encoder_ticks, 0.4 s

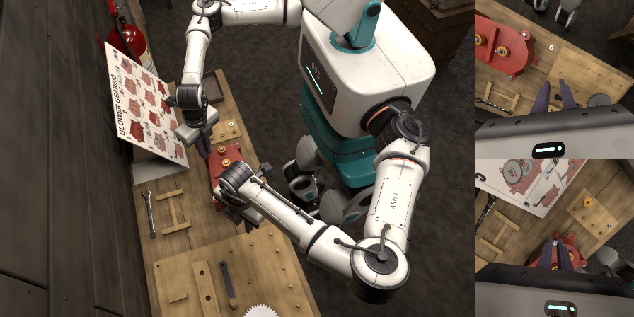R joints 90 22 -95 93 -91 85 -51, 463 -59 916, 1 0 -100, -84 -54 -1, 12. L joints 105 53 -106 115 97 -82 -84, 412 225 953, 0 -1 -100, -59 81 0, 24. Torso joints 378. Base. Camera 459 559 1824, -8 -52 -85, -96 27 -7
3070,2293,971,3102,1017,3014,1464,12,3240,2646,840,3352,3149,1114,1098,24,378,0,0,2048

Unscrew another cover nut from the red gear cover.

3070,2290,971,3098,1021,3017,856,0,3239,2646,855,3278,3161,1090,633,24,378,0,0,2048
